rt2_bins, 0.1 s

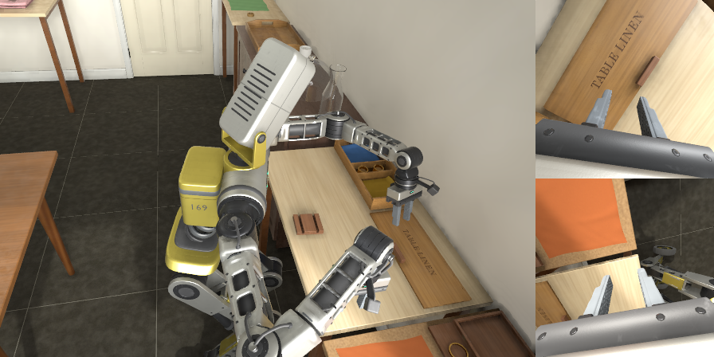R 323 -329 171, 0 0 -100, -97 -25 0, 40. L 548 33 94, 12 -25 -96, -82 -57 5, 41. Base. Camera 101 -802 936, 1 76 -65, 100 4 6

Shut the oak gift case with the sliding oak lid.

0 128 128 128 128 128 128 162 127 118 126 125 125 114 160 128 128 128
